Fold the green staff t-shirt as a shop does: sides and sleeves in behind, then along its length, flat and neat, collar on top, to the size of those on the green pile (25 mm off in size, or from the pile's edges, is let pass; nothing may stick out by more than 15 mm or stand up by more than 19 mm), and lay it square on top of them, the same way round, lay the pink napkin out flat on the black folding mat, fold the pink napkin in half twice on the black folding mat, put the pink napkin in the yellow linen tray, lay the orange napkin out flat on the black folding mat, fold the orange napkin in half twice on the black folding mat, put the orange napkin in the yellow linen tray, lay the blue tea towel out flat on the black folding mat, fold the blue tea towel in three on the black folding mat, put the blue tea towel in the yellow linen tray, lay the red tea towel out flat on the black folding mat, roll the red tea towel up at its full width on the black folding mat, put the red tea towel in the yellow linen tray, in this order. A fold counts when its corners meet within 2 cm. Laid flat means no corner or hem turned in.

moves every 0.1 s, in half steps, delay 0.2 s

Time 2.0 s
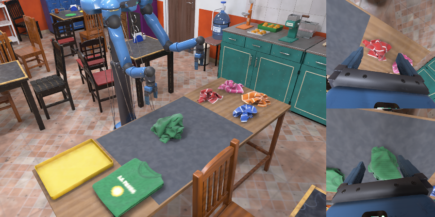C534 R471735630500600500553500585094e424697691 L570722742500600500553500585094e505687783

hold
B502497497
B507488489
B513475478
R498506490 B518464469
L496500482 B522455461
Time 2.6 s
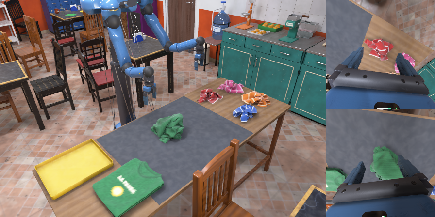C534 R468734626500600499555501583094e423697688 L569722736500600499555501583094e505687779

B525449455
B526446453
B526447453
B524450456
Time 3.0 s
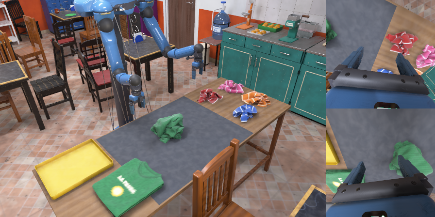C534 R445735596500600500565500576094e410697667 L559722692500600500565500576094e502687747

B521457461
B517466469
B512477478
B506489490
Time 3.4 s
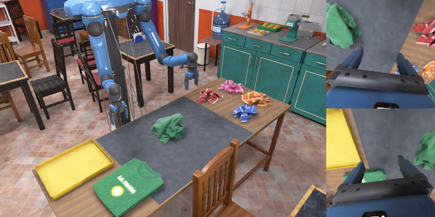C534 R418735570500600500574500567094e392697644 L544722651500600501574500567094e494687711

hold
hold
hold
hold
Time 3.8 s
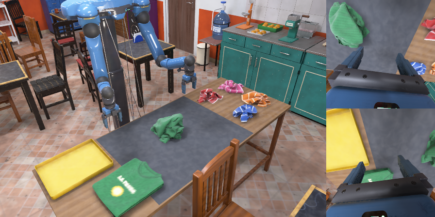C534 R412735565500600500576500565094e386697638 L540722642500600501576499565094e491687701

hold
hold
hold
hold
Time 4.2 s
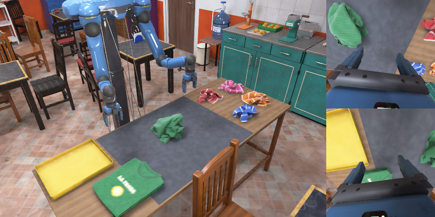C534 R413735566500600500576500565094e387697639 L540722643500600500576500565094e491687702

hold
hold
R500504500 L500504500
R498518498e500518500 L498516498e500518500
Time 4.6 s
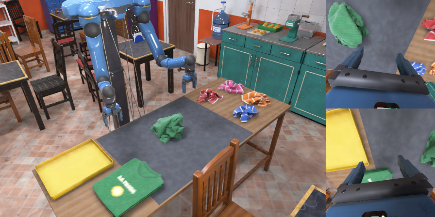C534 R413735566500600500576500565094e387697638 L540722643500600500576500565094e491687701

R498534498e500536500 L498532498e500536500
R500544498e500544500 L500544498e500544500
R502552500e500542502 L502552500e498544502
R500550502e498542502 L500550502e498542502
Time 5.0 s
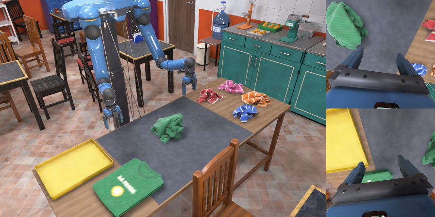C534 R412740566500600500576500565094e387701639 L540727643500600500576500565094e491691702

R500540502e500540502 L500542502e498540500
R500536502e500540500 L500536500e500540500
R498538500e500540500 L498538500e500540500
R498538500e500540500 L498538500e500540500
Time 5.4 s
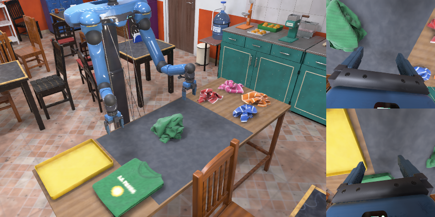C534 R413751566500600500576500565094e386710639 L540738643500600500576500565094e491700702

R500538500e500540500 L500540500e500540500
R500536500e500540500 L500536500e500540500
R500528500e502538496 L500526502e502538498
R500512500e502524496 L500512500e502524498
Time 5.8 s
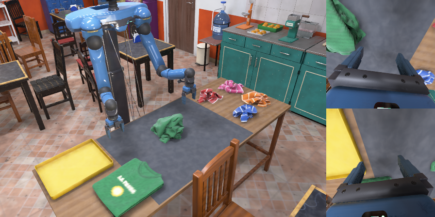C534 R413759566500600500576500565094e386719639 L540747643500600500576500565094e491709702

L500502500
hold
hold
hold
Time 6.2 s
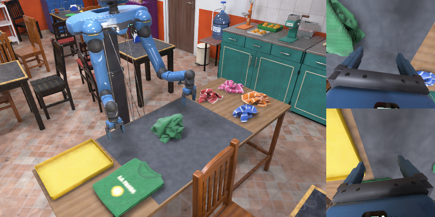C534 R413762566500600500576500565094e387725638 L540749643500600500576500565094e491714701

R508502502498500498496
R520502504498500498491
R534500507496500498500
R550500511496500496491
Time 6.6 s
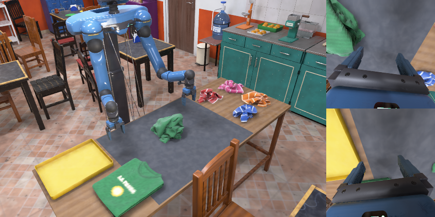C534 R414762566501600499576500565094e387725639 L540749643500600500576500565094e491714701

R564502513496500496500
R574504515496500498495
R584504517496500498500
R590504521498500496496
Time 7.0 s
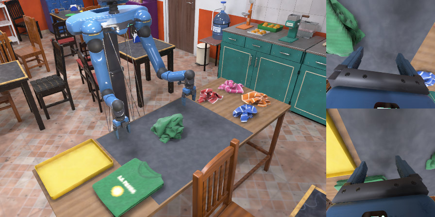C534 R426762568503600496576500565076e390725640 L540749643500600500576500565094e491714701

R594502524498500496500
R598502524496500496495
R602502522496500496500
R604504522496500496496
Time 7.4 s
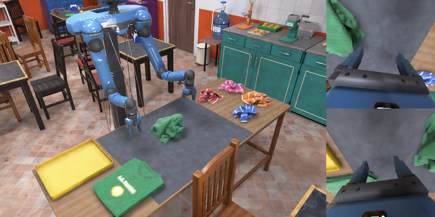C534 R446763573505600494576500565067e397723640 L540749643500600500576500565094e491714701

R600504522496500496500
R594504520496500496496
R588502517
R580502517498500496495
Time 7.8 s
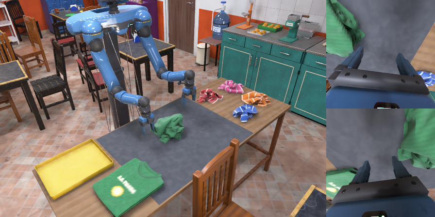C534 R469765577507599491576501565059e407719639 L540749643500600500576500565094e491714701

R568502515496500494500
R554502511496498494496
R538500507496498496500
R522500504496500496500
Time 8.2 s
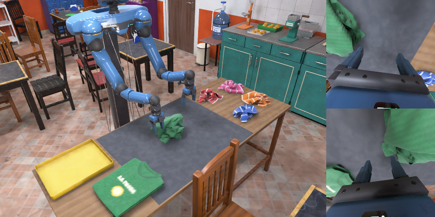C534 R485765580509599489576500565050e417713637 L540749643500600500576500565094e491714701

R510498502
hold
hold
R500500500
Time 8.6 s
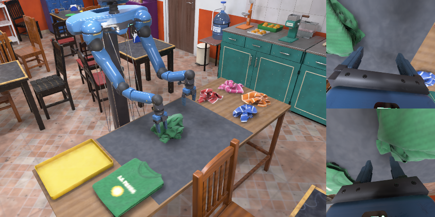C534 R490765581511598487576500565050e420712638 L540749643500600500576500565094e491714701

R500502500
R502516500
R504532502
R506554504
R506570504
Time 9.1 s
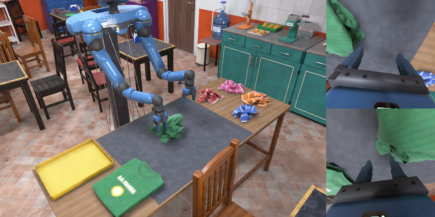C534 R490768581511598487576500565050e420712638 L540749643500600500576500565094e491714701

R504570504
R502562502
R502548500
R500538500
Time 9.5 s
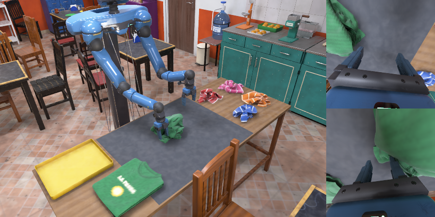C534 R491782582511599487576500565050e422710637 L540749643500600500576500565094e491714701

R498528502
R498518502
R498516502
hold
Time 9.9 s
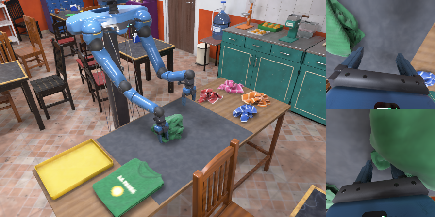C534 R492789582512598487576499565050e424708635 L540749643500600500576500565094e491714701

hold
hold
hold
R496514502500500504492
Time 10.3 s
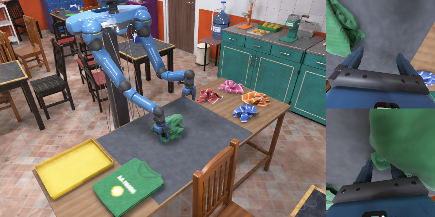C534 R492789582513598487576499565050e424708635 L540749643500600500576500565094e491714701

hold
hold
hold
hold
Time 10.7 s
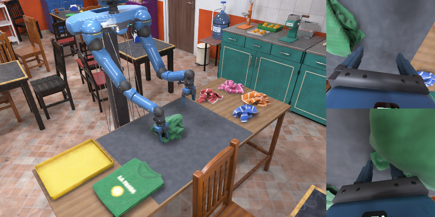C534 R492789582513598488576498565042e424707635 L540749643500600500576500565094e491714701

hold
hold
hold
R494514500498500502490
hold
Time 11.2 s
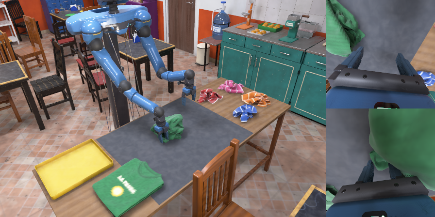C534 R492789582512598488576498565042e424707635 L540749643500600500576500565094e491714701

hold
hold
hold
hold
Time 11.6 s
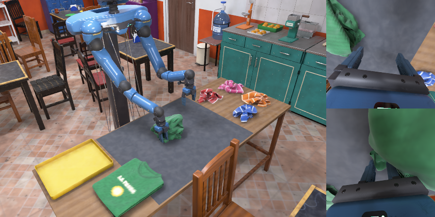C534 R492789582513598487576498565033e424708635 L540749644500600500576500565094e491714701

R494514500498502504490
R494514500498502504490
R492514500500500504490
R492514498500500504490
R492514498500500504490
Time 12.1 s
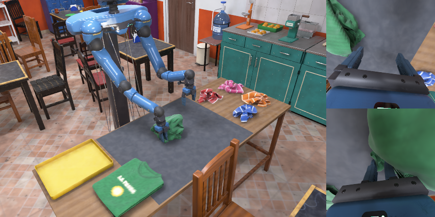C534 R492789582513598487576499565023e424708635 L540749643500600500576500565094e491714701

hold
hold
hold
R492514500500500502494
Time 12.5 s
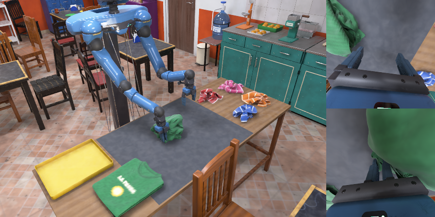C534 R492789582512598487576499565014e425707635 L540749643500600500576500565094e491714701

hold
R492514500498500502494
hold
R494514500500500504500
R494516500
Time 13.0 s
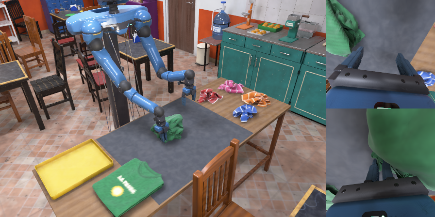C534 R492789582513598487576499565009e424708635 L540749643500600500576500565094e491714701

R494516500500500502495
R492514500500500502495
R492514500500500502495
hold
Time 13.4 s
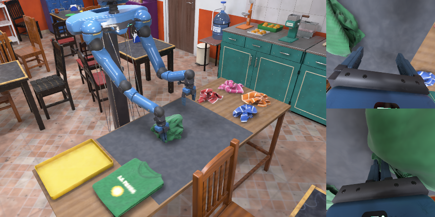C534 R492789582512598487576499565009e425707635 L540749643500600500576500565094e491714701

hold
hold
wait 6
R496490504
R498462506
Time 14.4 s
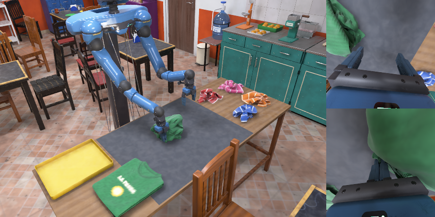C534 R492789582512598487576499565006e424707635 L540749643500600500576500565094e491714701

R506428506
R510406508
R510404506494498494500
R510412506486494488500
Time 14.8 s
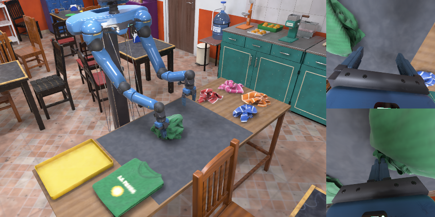C534 R493778583512598487576500565005e422710638 L540749643500600500576500565094e491714701

R510418506484494484500
R510416506484494484500
R512416506484494484500
R514416504484494484500
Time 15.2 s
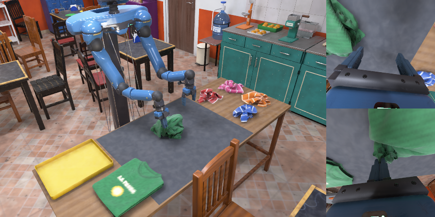C534 R495759584522595478574499568005e418715642 L540749643500600500576500565094e491714701

R512418504484494484500
R512418506484492484500
R512416508484492484500
R510416508484494484500
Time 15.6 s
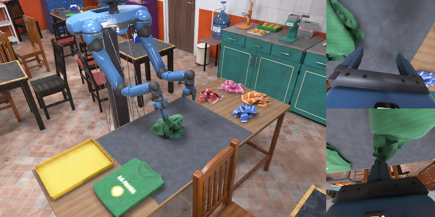C534 R498740585534588468570498571005e416717645 L540749643500600500576500565094e491714701

R510416506484494484500
R510414506484494484500
R510414506484494484500
R508416506484494484500
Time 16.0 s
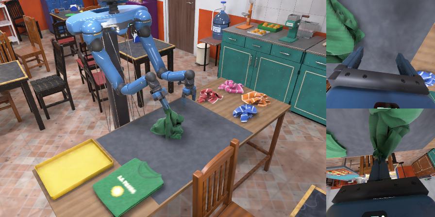C534 R500722587547579460566499575005e416718647 L540749643500600500576500565094e491714701

R508414506486496486500
R506412504490496486500
R506412504492496486500
R504410504492496486500
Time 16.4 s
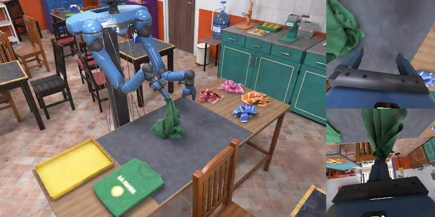C534 R502702588557568454563500577005e418717646 L540749643500600500576500565094e491714701

R504402504490496488500
R502398504490496488500
R502394506490498486500
R504392506492498486500
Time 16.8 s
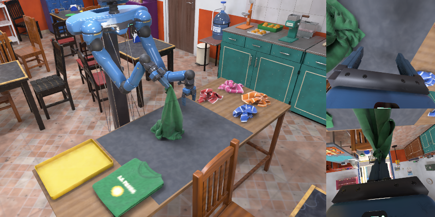C534 R503682589564559451561499579005e423712643 L540749643500600500576500565094e491714701

R506390506492496488500
R506388506490496488500
R502388506490496486500
R500386508490496486500
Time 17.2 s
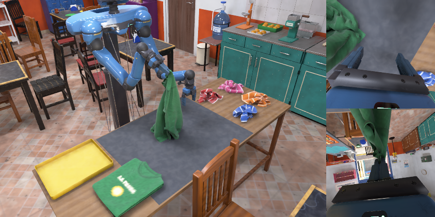C534 R504658590571549450559498581005e432702638 L540749643500600500576500565094e491714701

R500390510490496486500
R502394510490496486500
R502398506492498486500
R500404504492498486500
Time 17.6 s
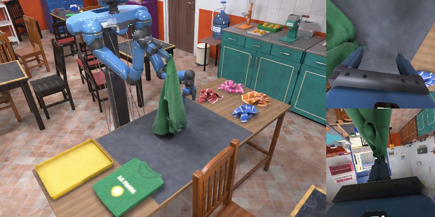C534 R504633592577538448556499583005e441690634 L540749643500600500576500565094e491714701

R498410504490496486500
R498412506490496486500
R500420506490496486500
R500428504490496486500
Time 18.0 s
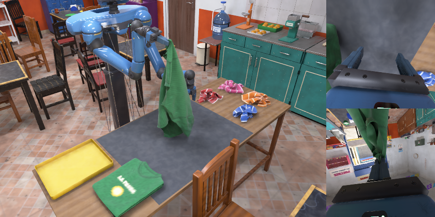C534 R505613593581527448554498584005e446677630 L540749643500600500576500565094e491714701

R500436504490496486500
R500442504490496486500
R500450504490496486500
R500460504492498486500
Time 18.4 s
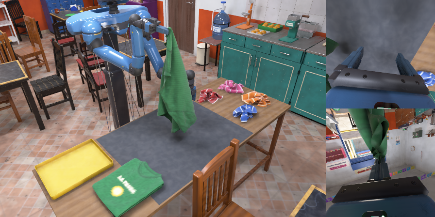C534 R505597594585515449552499586005e449669628 L540749643500600500576500565094e491714701

R500470504492498486500
R500480504490496488500
R498490502494498492500
hold
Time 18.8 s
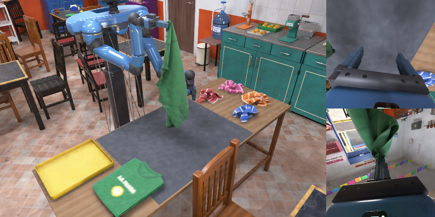C534 R505590594587503450550499587005e449667627 L540749643500600500576500565094e491714701

R500498502
hold
hold
hold
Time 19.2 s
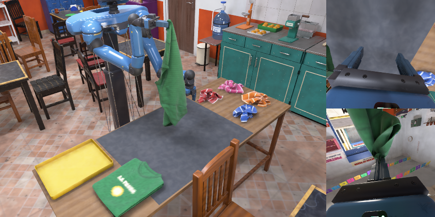C534 R505589594587500450550500587005e448668627 L540749643500600500576500565094e491714701

R498498500
R496498500
hold
hold
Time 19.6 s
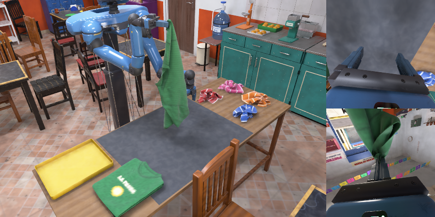C534 R505589594587500450550500587005e448668627 L540749643500600500576500565094e491714701

hold
hold
hold
hold
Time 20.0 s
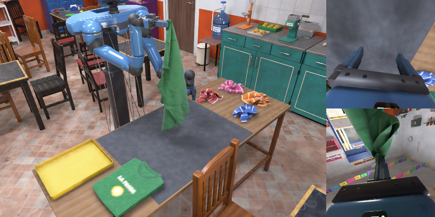C534 R505589594587500450550500587005e448668627 L540749643500600500576500565094e491714701

hold
R500494502 L500494500
R500482502e500484500 L500484500e500484500
R498468502e498468498 L500468502e500466500
